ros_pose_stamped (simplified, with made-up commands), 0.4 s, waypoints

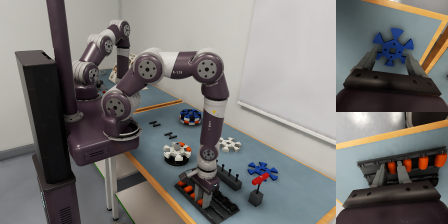R 265 -402 22, 0 0 -100, 1 100 0, 30. L 306 324 48, 0 0 -100, 1 100 0, 80. Base. Camera -246 -859 669, 54 73 -41, 81 -58 4
right_pose: {position: {x: 0.2646, y: -0.4021, z: 0.0220}, orientation: {x: -0.003, y: -1.000, z: -0.002, w: 0.002}}
right_gripper: {position: 0.0303}
left_pose: {position: {x: 0.3062, y: 0.3244, z: 0.0476}, orientation: {x: -0.003, y: -1.000, z: -0.001, w: 0.002}}
left_gripper: {position: 0.0798}
base: {forward: 0.0000, left: 0.0000, turn_left: 0.000}

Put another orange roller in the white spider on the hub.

right_pose: {position: {x: 0.2643, y: -0.4019, z: 0.0224}, orientation: {x: -0.004, y: -1.000, z: -0.001, w: 0.002}}
right_gripper: {position: 0.0003}
left_pose: {position: {x: 0.3060, y: 0.3246, z: 0.0475}, orientation: {x: -0.003, y: -1.000, z: -0.001, w: 0.002}}
